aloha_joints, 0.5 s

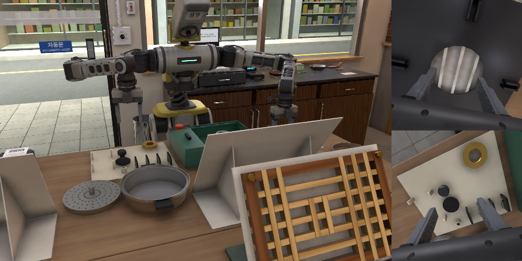R joints 82 75 -74 119 -88 99 -126, 365 -323 158, 0 0 -100, 18 98 0, 70. L joints 72 70 -85 106 81 -81 36, 405 342 34, 0 0 -100, 1 100 0, 69. Torso joints 381. Base. Camera 1559 -443 564, -89 29 -36, 31 95 -1
[1.256, 1.217, -1.479, 1.848, 1.408, -1.408, 0.627, 0.63, 1.435, 1.311, -1.284, 2.075, -1.529, 1.724, -2.196, 0.64, 0.381, 0.000, 0.000, 0.000]

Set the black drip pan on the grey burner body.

[1.232, 1.208, -1.488, 1.839, 1.390, -1.380, 0.639, 0.63, 1.435, 1.311, -1.284, 2.075, -1.529, 1.724, -2.196, 0.64, 0.381, 0.000, 0.000, 0.000]
